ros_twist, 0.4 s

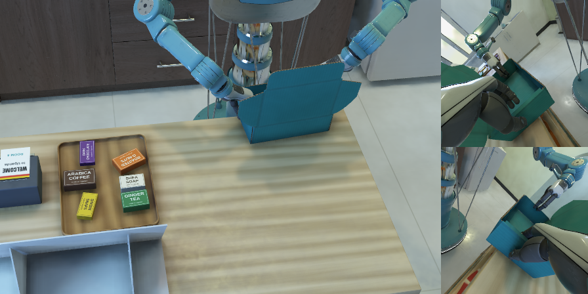R 458 -154 830, 0 0 -100, -4 100 0, 3, tips 15 53 123, 21 70 124, 4 71 124. L 441 101 882, 0 0 -100, -7 100 0, 31, tips 15 -24 124, 21 -69 125, 4 -70 125. Base. Camera 1846 -529 2222, -67 16 -73, 18 98 5

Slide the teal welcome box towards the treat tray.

right_twist: {linear: {x: 0.000, y: 0.000, z: 0.000}, angular: {x: 0.00, y: 0.00, z: 0.00}}
right_gripper: {position: 0.000}
right_thumb: {thumb_x: 0.000, thumb_y: 0.000, thumb_z: 0.000}
right_index: {index_x: 0.000, index_y: 0.000, index_z: 0.000}
right_middle: {middle_x: 0.000, middle_y: 0.000, middle_z: 0.000}
left_twist: {linear: {x: 0.003, y: 0.000, z: -0.088}, angular: {x: 0.01, y: 0.00, z: 0.00}}
left_gripper: {position: 0.031}
left_thumb: {thumb_x: 0.000, thumb_y: 0.000, thumb_z: 0.000}
left_index: {index_x: 0.000, index_y: 0.000, index_z: 0.000}
left_middle: {middle_x: 0.000, middle_y: 0.000, middle_z: 0.000}
cmd_vel: {linear: {x: 0.000, y: 0.000}, angular: {z: 0.000}}
